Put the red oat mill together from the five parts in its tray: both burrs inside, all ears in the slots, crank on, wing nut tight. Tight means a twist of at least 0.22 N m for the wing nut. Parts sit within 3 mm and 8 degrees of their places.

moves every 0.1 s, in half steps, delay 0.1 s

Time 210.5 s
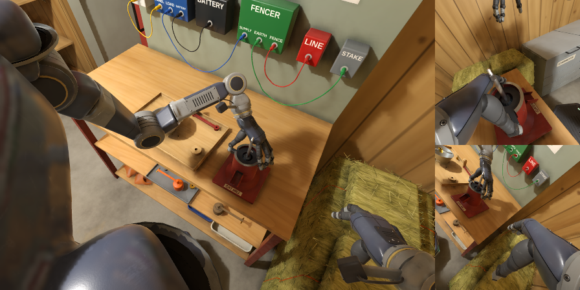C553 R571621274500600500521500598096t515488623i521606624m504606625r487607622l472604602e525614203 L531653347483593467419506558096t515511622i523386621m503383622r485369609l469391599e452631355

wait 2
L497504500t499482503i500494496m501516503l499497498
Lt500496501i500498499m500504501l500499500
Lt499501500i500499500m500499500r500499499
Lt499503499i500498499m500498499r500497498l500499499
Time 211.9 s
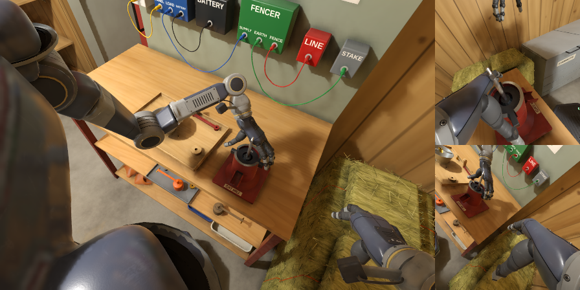C553 R571621274500600500521500598096t515488623i521606624m504606625r487607622l472604602e525614203 L531654347483593467419506558096t514531611i521373610m504372611r487370606l470379589e452631355

L497492500r500501501
L497476500
L497456500t500501500
L496438501
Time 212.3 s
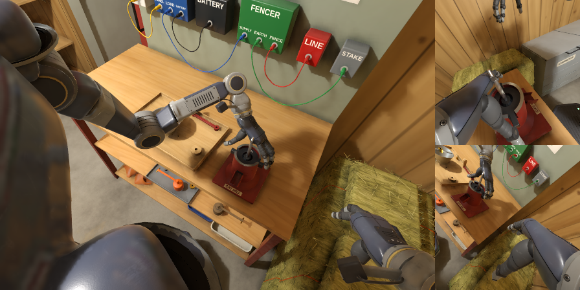C553 R571621274500600500521500598096t515488623i521606624m504606625r487607622l472604602e525614203 L531653347483593467419506558096t515532609i521373610m504373611r487372607l471380589e453631355

L496424501
L497410500
L494404502
L480410511502500499500e519472531
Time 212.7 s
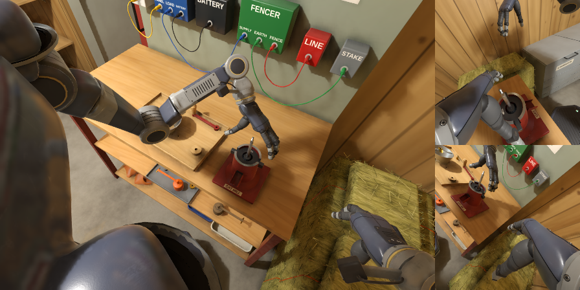C553 R571621274500600500521500598096t515488623i521606624m504606625r487607622l472604602e525614203 L531636347483593467419506558096t515533610i521373610m504373611r487372608l471380589e457627358

L465428523503500497500e495478545
L441458542507500497500e464490554
L421488556509500495500e436502554
L413512557509500495500e417510544
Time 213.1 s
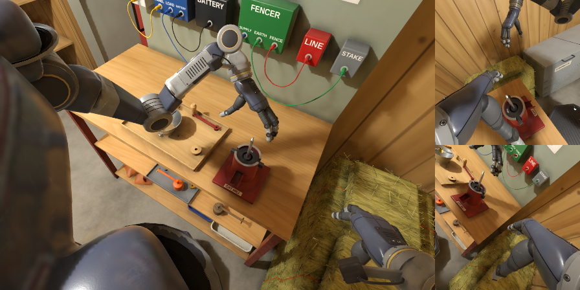C553 R571621274500600500521500598096t515488623i521606624m504606625r487607622l472604602e525614203 L524621353485594471419505558096t515533610i521373610m504373611r487372608l471380589e456623367

L414526556509500495500e411512533
L417536556510500497500e408510523
L417542556510500497500e404508515
L419546555509500495500e403506507
